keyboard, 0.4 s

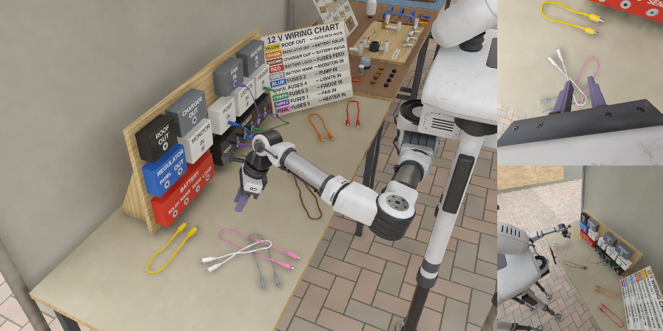R -68 886 971, -39 92 -3, -7 0 100, 28. Base. Camera 1051, -3 61 79, 100 4 0

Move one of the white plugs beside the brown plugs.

> a7 f12 s31 q3 l1
